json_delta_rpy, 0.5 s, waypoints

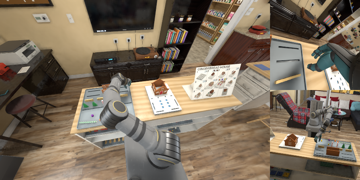R 577 114 957, 3 -1 -100, 72 -69 3, 29, tips 12 19 105, 20 60 106, 6 60 105. Base. Camera 16 146 1554, 64 -11 -76, -17 -98 0

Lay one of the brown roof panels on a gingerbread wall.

{"arm": {"position": {"x": 17.4, "y": 95.4, "z": -4.0}, "rotation": {"roll": -0.8, "pitch": 0.3, "yaw": 32.8}, "thumb": {"thumb_x": 0.1, "thumb_y": -0.2, "thumb_z": 0.0}, "index": {"index_x": 0.0, "index_y": 0.1, "index_z": 0.0}, "middle": {"middle_x": 0.0, "middle_y": 0.1, "middle_z": 0.0}}, "base": {"forward": -0.1, "left": 0.1, "turn_left": 0.0}}
